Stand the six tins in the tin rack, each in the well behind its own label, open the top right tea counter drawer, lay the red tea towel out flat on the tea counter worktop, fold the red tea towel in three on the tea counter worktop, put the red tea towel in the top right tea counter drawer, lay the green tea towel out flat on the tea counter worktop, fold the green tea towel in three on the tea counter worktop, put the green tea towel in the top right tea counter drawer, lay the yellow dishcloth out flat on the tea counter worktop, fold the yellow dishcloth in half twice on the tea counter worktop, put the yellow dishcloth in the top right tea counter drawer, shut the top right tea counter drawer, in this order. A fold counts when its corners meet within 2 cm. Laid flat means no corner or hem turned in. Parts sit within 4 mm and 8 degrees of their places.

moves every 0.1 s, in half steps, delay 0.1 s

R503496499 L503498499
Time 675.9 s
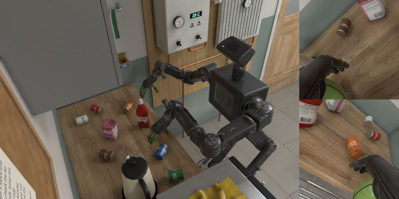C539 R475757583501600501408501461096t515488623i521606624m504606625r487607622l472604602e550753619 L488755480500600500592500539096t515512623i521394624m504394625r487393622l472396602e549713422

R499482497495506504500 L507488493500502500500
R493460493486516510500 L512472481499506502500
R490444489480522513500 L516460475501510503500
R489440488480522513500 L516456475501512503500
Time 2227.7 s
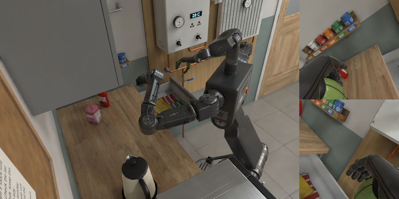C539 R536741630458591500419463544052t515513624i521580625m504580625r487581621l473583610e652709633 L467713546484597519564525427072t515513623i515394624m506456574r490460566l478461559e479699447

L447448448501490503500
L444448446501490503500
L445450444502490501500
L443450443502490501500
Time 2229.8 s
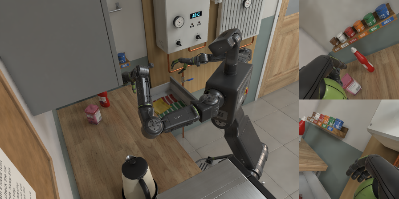C539 R527745636433574497428436528052t515513624i521580625m504580625r487581621l473583610e652723628 L448696528480596519571527436072t515513623i515394624m506456574r490460566l478461559e484693437

R522542521516490527500
R537550516519490526500
R550558510520488524500e523544460
R562564503520488522500e525540457
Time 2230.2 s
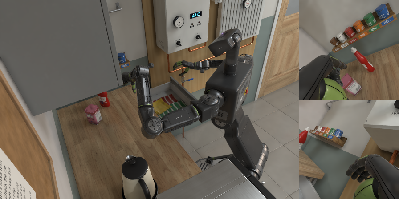C539 R532754641420560500441420512052t515513624i521580625m504580625r487581621l473583610e657732621 L448696528480596519571527435072t515513623i515394624m506456574r490460566l478461559e484694437

R571568495518490516500e527536453
R580570489518490513500e530530452
R587570481519490512500e529524454
R590566476515490510500e528518456
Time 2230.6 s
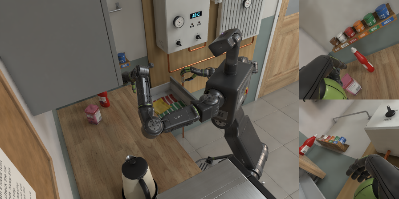C539 R548769640413549501451413496052t515513624i521580625m504580625r487581621l473583610e663739610 L448696528480596519571527436072t515513623i515394624m506456574r490460566l478461559e484693437

R589560471514490508500e526512458
R586552469511490505500e524508461
R577542468510490504500e524504465
R567534469508492503500e520502472
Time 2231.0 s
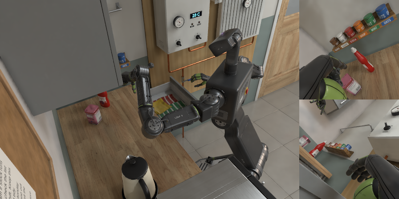C539 R567781634411545500456412484052t515513624i521580625m504580625r487581621l473583610e669741601 L448696528480596519571527436072t515513623i515394624m506456574r490460566l478461559e484693437

R554526475506494501500e515502479
R539516482e510500485
R522508490500496500500e505500492
R508502495500498500500e501500498
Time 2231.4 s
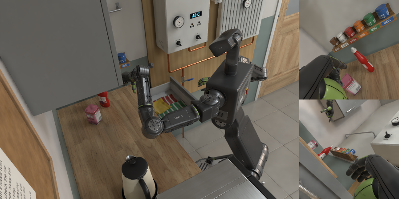C539 R578786629410544498457412480052t515513624i521580625m504580625r487581621l473583610e671741597 L448696528480596519571527435072t515513623i515394624m506456574r490460566l478461559e484693437

hold
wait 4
R500498500
hold
hold
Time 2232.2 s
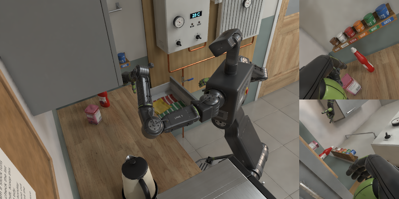C539 R578787629410544498458412479052t515513624i521580625m504580625r487581621l473583610e671741598 L448696528480596519571527436072t515513623i515394624m506456574r490460566l478461559e484693437

R489520495498500503500t500501500i500499500r500499500l500499500
R476540492499500506500r500498500l500498500
R468544492497500508500t501508500i500496500m500498500
R465540492497500505500t500503500i500497500m500497500r500497500l500498500
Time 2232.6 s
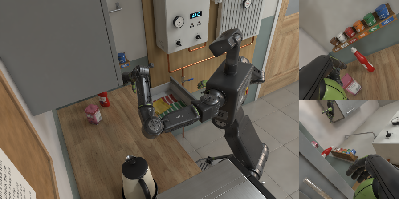C539 R574793628408540497461410481049t515516624i521579625m504580625r487579621l473581610e665749597 L448696528480596519571527436072t515513623i515394624m506456574r490460566l478461559e484693437

R460536492497500505500t501508499i500495499r500498500
R459530493t500501500i500498500m500497500r500497500l500497500
R455524496499500502500t500507499i500497500
R453520496t499498501i500500501
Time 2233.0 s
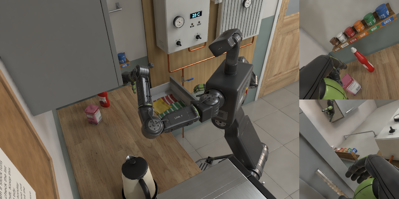C539 R564800627407537496464409482039t515521624i521575625m504576625r487576621l473578610e656756596 L448696528480596519571527436072t515513623i515394624m506456574r490460566l478461559e484693437

R462514497
R478508498i500501500
R487504499t500498500
R491502499
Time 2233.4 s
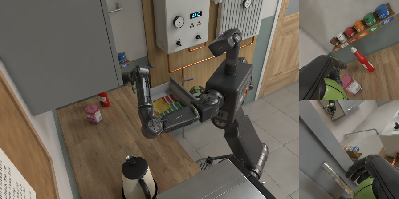C539 R558803626407538496464409482042t515519625i521575625m504575625r487576621l473578610e650759597 L448696528480596519571527436072t515513623i515394624m506456574r490460566l478461559e484693437

R494500499
R497500498
hold
hold
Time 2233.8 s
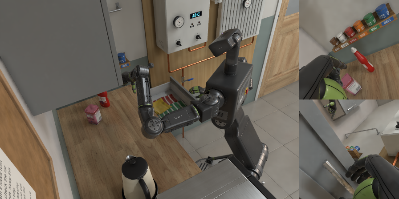C539 R557803626407538496463409482042t515518625i521575625m504575625r487576621l473578610e649760597 L448696528480596519571527436072t515513623i515394624m506456574r490460566l478461559e484693437

hold
hold
hold
R503498499
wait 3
Rt500506500i500495500m500495500r500495500l500497500
hold
Rt500506500i500495500m500495500r500495500l500497500
Rt500505500i500495500m500495500r500495500l500497500
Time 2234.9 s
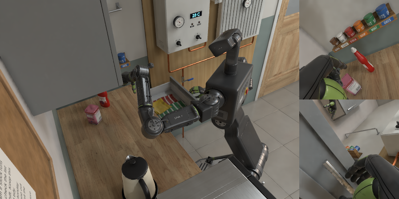C539 R557803626407538496463409482033t515523625i521571625m504571625r487571621l473575610e650760597 L448696528480596519571527436072t515513623i515394624m506456574r490460566l478461559e484693437

Rt500505500i500495500m500495500r500495500l500496500
Rt500505500i500495500m500495500r500495500
Rt500505500i500495500m500495500r500495500l499496500
Rt500505500i500495500m500495500r500495500l499496500
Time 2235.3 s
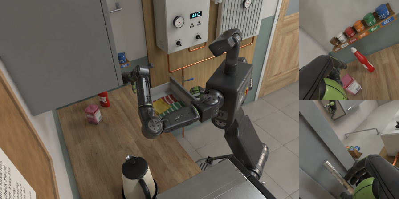C539 R557803626407538496463409482021t515529625i521565625m504565625r487565621l473571610e650760597 L448696528480596519571527436072t515513623i515394624m506456574r490460566l478461559e484693437

Rt500505500i500495500m500495500r500495500l500495500
Rt500505500i500495500m500495500r500495500l500494500
Rt500505500i500495500m500495500r500495500l500494500
Rt500505500i500495500m500495500r500495500l500494500
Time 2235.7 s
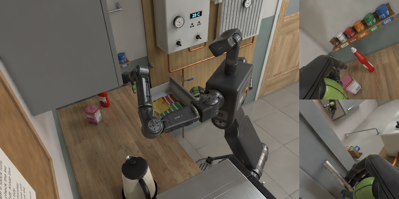C539 R557803626407538496463409482009t515535625i521558626m504559626r487559622l472564610e650760597 L448696528480596519571527436072t515513623i515394624m506456574r490460566l478461559e484693437

Rt500500499i500494500m500499500r500495500l500494500
Rt500500499i500494500r500497500l500494500
Rt501511497i499497498m501496498l500492500
Rt502521493i499493496m501494497r500497499
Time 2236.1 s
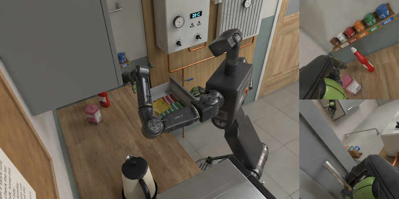C539 R557803626407538496464409482006t515535625i521554627m504558626r487555622l472557610e650760597 L448696528480596519571527436072t515513623i515394624m506456574r490460566l478461559e484693437

Rt503527490i499490495m501492497r501496498 L503498499
Rt502524490
R503498499i499491496
R501498498
R496498495m500492496
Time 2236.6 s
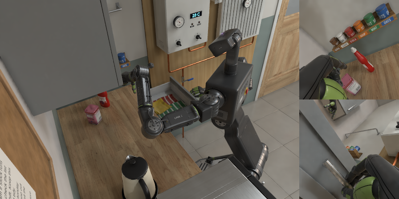C539 R557803626407538497464409482002t515538624i520553625m505557626r487556622l472552610e649760597 L448696528480596519571527436072t515513623i515394624m506456574r490460566l478461559e484693437

R488496493
R480496487
R468496483
R462496478
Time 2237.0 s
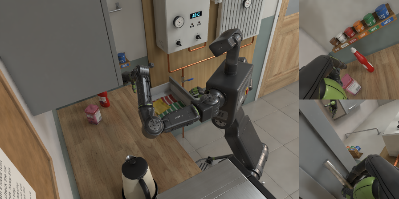C539 R554803625407538497463409482001t515538624i520552624m505556625r487555621l472552610e648761596 L448696528480596518571527435072t515513623i515394624m506456574r490460566l478461559e484693437

R457496475
R450496474
R445496471
R442496468
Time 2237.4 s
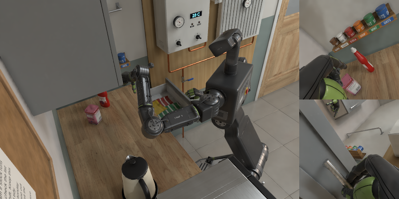C539 R544803620407538497464409482001t515538624i520552624m505556625r487555621l472552610e644764594 L448696528480596518571527436072t515513623i515394624m506456574r490460566l478461559e484693437

R437496468
R434496466
R432496465
R434496466
